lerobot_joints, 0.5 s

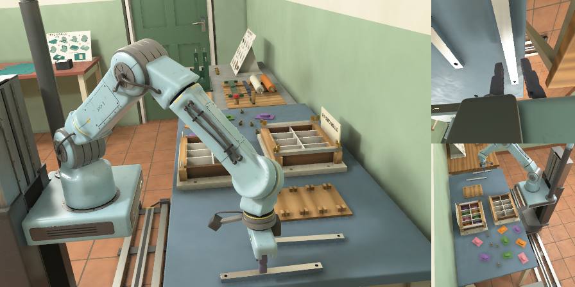R joints 46 47 11 89 -25 52 -46, 507 -362 42, 0 0 -100, 3 -100 0, 28. Torso joints 531. Base. Camera 409 -1046 603, 3 92 -39, 100 -6 -7
{"j1.pos": 45.6, "j2.pos": 47.5, "j3.pos": 10.6, "j4.pos": 89.2, "j5.pos": -25.0, "j6.pos": 51.9, "j7.pos": -45.6, "grip.pos": 39, "t1.pos": 531.2, "forward.pos": 0.0, "left.pos": 0.0, "turn_left.pos": 0.0}

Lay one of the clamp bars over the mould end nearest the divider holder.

{"j1.pos": 45.5, "j2.pos": 48.3, "j3.pos": 10.5, "j4.pos": 89.4, "j5.pos": -24.9, "j6.pos": 50.5, "j7.pos": -45.2, "grip.pos": 39, "t1.pos": 531.2, "forward.pos": 0.0, "left.pos": 0.1, "turn_left.pos": 0.0}
